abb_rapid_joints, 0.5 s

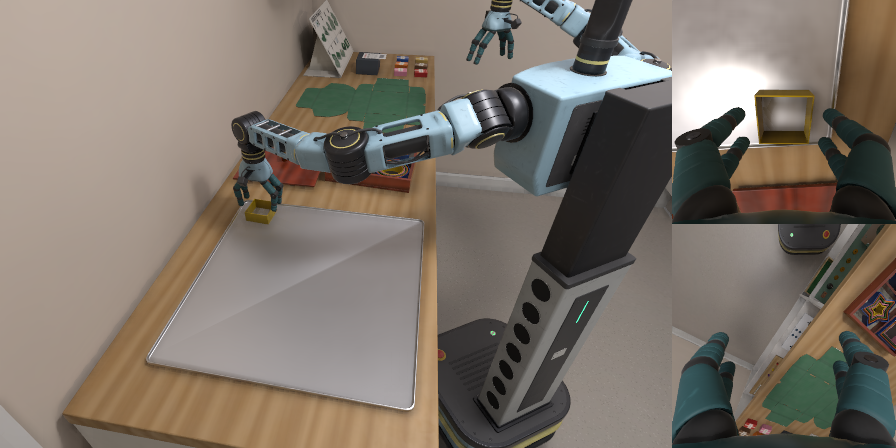R joints 96 30 -68 73 -92 115 134, 540 -179 1161, 0 0 -100, 0 100 0, 112, tips 19 -66 131, 19 66 131, -19 66 131, -19 -66 131. L joints 37 73 -33 56 -105 86 28, 416 642 906, 0 0 -100, 62 79 0, 81, tips 18 49 131, 19 -48 131, -19 -48 131, -19 49 132. Torso joints 730. Base. Camera -546 816 1589, 72 -30 -63, -39 -92 0
T_ROB_R: MoveAbsJ [96.0,30.0,-68.2,73.1,-92.3,115.1,133.7], vmax, fine, tool0;
T_ROB_R: g_MoveTo 111.7;
T_ROB_R: Set_thumb [18.6,-65.9,131.2];
T_ROB_R: Set_index [18.6,65.7,131.2];
T_ROB_R: Set_middle [-18.6,65.7,131.2];
T_ROB_R: Set_ring [-18.6,-65.7,131.2];
T_ROB_L: MoveAbsJ [36.5,72.5,-32.6,55.9,-104.7,86.1,28.2], vmax, fine, tool0;
T_ROB_L: g_MoveTo 80.7;
T_ROB_L: Set_thumb [18.2,48.5,131.2];
T_ROB_L: Set_index [18.6,-48.4,131.2];
T_ROB_L: Set_middle [-18.6,-48.0,131.2];
T_ROB_L: Set_ring [-18.6,48.5,131.6];
Set_torso [729.6];
Set_base [0.0,0.0,0.0];

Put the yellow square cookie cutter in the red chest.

T_ROB_L: MoveAbsJ [35.6,70.7,-33.3,53.6,-105.1,83.6,27.4], vmax, fine, tool0;
T_ROB_L: g_MoveTo 81.0;
T_ROB_L: Set_thumb [18.2,48.9,131.2];
T_ROB_L: Set_index [18.6,-48.7,131.2];
T_ROB_L: Set_middle [-18.6,-48.3,131.2];
T_ROB_L: Set_ring [-18.6,48.9,131.5];
